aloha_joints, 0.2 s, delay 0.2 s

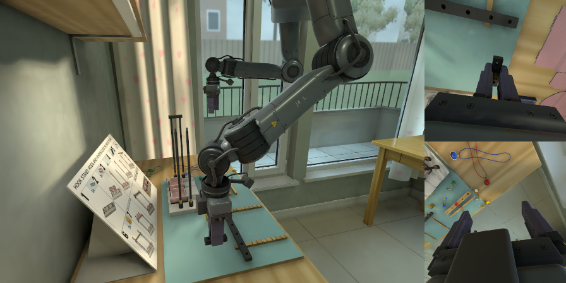R joints -14 2 -9 115 -3 -101 12, 343 -189 306, 0 0 -100, 0 -100 0, 94. L joints -24 4 28 81 -25 -58 25, 192 432 88, 1 3 -100, -47 88 3, 15. Torso joints 771. Base. Camera 87 859 472, 24 -93 -30, -97 -24 -2
[-0.416, 0.068, 0.496, 1.418, -0.431, -1.013, 0.433, 0.16, -0.245, 0.030, -0.161, 2.006, -0.052, -1.760, 0.215, 1.00, 0.771, 0.000, 0.000, 0.000]

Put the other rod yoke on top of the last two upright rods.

[-0.533, 0.084, 0.307, 1.811, -0.232, -1.246, 0.504, 0.08, -0.245, 0.031, -0.162, 2.006, -0.052, -1.760, 0.215, 1.00, 0.771, 0.000, 0.000, 0.000]
